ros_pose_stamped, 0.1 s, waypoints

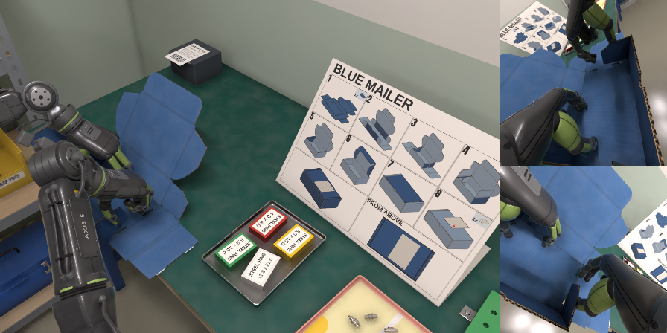R 497 -101 848, -7 2 -100, 95 -30 -7, 37, tips 14 20 124, 24 72 125, 6 73 125, -10 40 66, -21 39 60. L 584 34 817, 1 0 -100, -24 97 -1, 58, tips 16 -7 124, 24 -80 125, 6 -81 125, -10 -41 62, -21 -40 56. Base. Camera 106 -575 1506, 65 32 -69, 44 -90 0
right_pose: {position: {x: 0.4966, y: -0.1010, z: 0.8480}, orientation: {x: -0.806, y: -0.591, z: 0.022, w: 0.028}}
right_gripper: {position: 0.0367}
right_thumb: {thumb_x: 0.0139, thumb_y: 0.0205, thumb_z: 0.1241}
right_index: {index_x: 0.0240, index_y: 0.0717, index_z: 0.1249}
right_middle: {middle_x: 0.0059, middle_y: 0.0727, middle_z: 0.1252}
right_ring: {ring_x: -0.0099, ring_y: 0.0401, ring_z: 0.0661}
right_little: {little_x: -0.0213, little_y: 0.0391, little_z: 0.0596}
left_pose: {position: {x: 0.5845, y: 0.0340, z: 0.8167}, orientation: {x: -0.123, y: 0.992, z: -0.003, w: 0.005}}
left_gripper: {position: 0.0578}
left_thumb: {thumb_x: 0.0158, thumb_y: -0.0074, thumb_z: 0.1239}
left_index: {index_x: 0.0239, index_y: -0.0797, index_z: 0.1249}
left_middle: {middle_x: 0.0062, middle_y: -0.0807, middle_z: 0.1247}
left_ring: {ring_x: -0.0096, ring_y: -0.0408, ring_z: 0.0621}
left_little: {little_x: -0.0213, little_y: -0.0397, little_z: 0.0560}
base: {forward: 0.0000, left: 0.0000, turn_left: 0.000}

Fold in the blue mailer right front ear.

right_pose: {position: {x: 0.4987, y: -0.0635, z: 0.8379}, orientation: {x: -0.805, y: -0.590, z: 0.035, w: 0.047}}
right_gripper: {position: 0.0355}
right_thumb: {thumb_x: 0.0158, thumb_y: 0.0215, thumb_z: 0.1250}
right_index: {index_x: 0.0240, index_y: 0.0718, index_z: 0.1249}
right_middle: {middle_x: 0.0059, middle_y: 0.0728, middle_z: 0.1253}
right_ring: {ring_x: -0.0099, ring_y: 0.0402, ring_z: 0.0663}
right_little: {little_x: -0.0209, little_y: 0.0391, little_z: 0.0585}
left_pose: {position: {x: 0.5808, y: 0.0373, z: 0.7998}, orientation: {x: -0.124, y: 0.992, z: -0.004, w: 0.001}}
left_gripper: {position: 0.0545}
left_thumb: {thumb_x: 0.0151, thumb_y: -0.0120, thumb_z: 0.1242}
left_index: {index_x: 0.0237, index_y: -0.0815, index_z: 0.1249}
left_middle: {middle_x: 0.0064, middle_y: -0.0815, middle_z: 0.1249}
left_ring: {ring_x: -0.0097, ring_y: -0.0409, ring_z: 0.0623}
left_little: {little_x: -0.0209, little_y: -0.0398, little_z: 0.0569}
base: {forward: -0.0002, left: -0.0002, turn_left: 0.001}
